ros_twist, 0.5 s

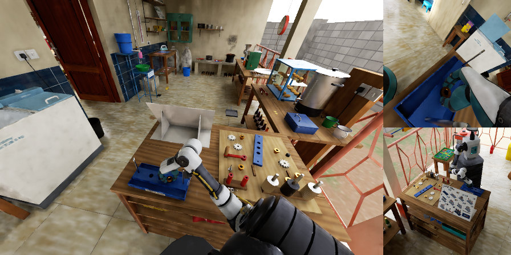R 399 -209 845, -2 1 -100, 62 79 0, 24, tips 13 27 124, 23 65 126, 6 67 125, -10 43 56, -22 42 51. Base. Head -40 36. Camera 85 -60 1432, 59 -52 -62, -64 -76 3

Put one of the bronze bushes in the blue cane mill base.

twist: {linear: {x: 0.000, y: 0.000, z: 0.000}, angular: {x: 0.00, y: 0.00, z: 0.00}}
gripper: {position: 0.039}
thumb: {thumb_x: 0.000, thumb_y: -0.046, thumb_z: 0.008}
index: {index_x: 0.001, index_y: 0.035, index_z: 0.006}
middle: {middle_x: 0.000, middle_y: 0.031, middle_z: 0.005}
ring: {ring_x: 0.001, ring_y: -0.001, ring_z: 0.004}
little: {little_x: 0.000, little_y: 0.000, little_z: 0.000}
cmd_vel: {linear: {x: 0.000, y: 0.000}, angular: {z: 0.000}}
head: {pan: 0.00, tilt: 0.00}
